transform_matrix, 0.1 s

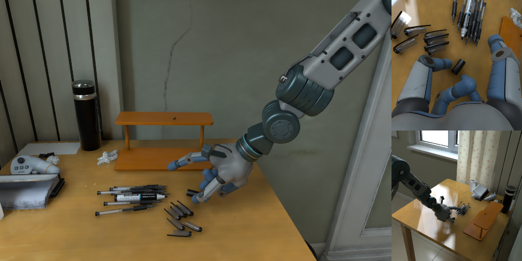R 648 231 21, 56 21 -80, 34 -94 0, 34, tips 0 -27 157, 93 0 158, 0 27 158, 24 0 99. Camera 316 686 422, 57 -72 -39, -78 -63 3
matrix: 0.751 0.344 0.564 0.648 0.274 -0.939 0.208 0.231 0.601 -0.002 -0.799 0.021; gripper: 0.034; thumb: 0.000 -0.027 0.157; index: 0.093 0.000 0.158; middle: 0.000 0.027 0.158; ring: 0.024 0.000 0.099

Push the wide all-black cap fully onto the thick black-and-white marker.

gripper: 0.027; thumb: 0.000 -0.019 0.157; middle: 0.000 0.022 0.158
